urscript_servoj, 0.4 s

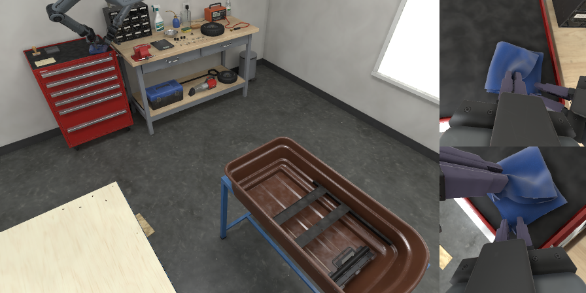R joints 49 21 -112 85 -4 -40 86, 421 11 980, 47 33 -82, 57 -82 0, 19. L joints 56 33 -116 91 5 -32 81, 475 63 1023, 55 -39 -74, -58 -82 0, 7. Torso joints 753. Base. Camera -1779 1496 2049, 40 -62 -68, -84 -55 0
servoj([0.8574, 0.3647, -1.9539, 1.4757, -0.0769, -0.7046, 1.5033]) # right
rq_move(204) # right
servoj([0.9711, 0.5716, -2.0218, 1.5826, 0.0917, -0.5601, 1.4181]) # left
rq_move(236) # left
set_torso([0.753])
set_base([0.000, 0.000, 0.0000])

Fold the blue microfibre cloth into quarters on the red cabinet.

servoj([0.8503, 0.3613, -1.9605, 1.4741, -0.0645, -0.7089, 1.4986]) # right
rq_move(218) # right
servoj([0.9714, 0.5729, -2.0225, 1.5847, 0.0915, -0.5594, 1.4172]) # left
rq_move(239) # left
set_base([0.000, 0.000, 0.0001])
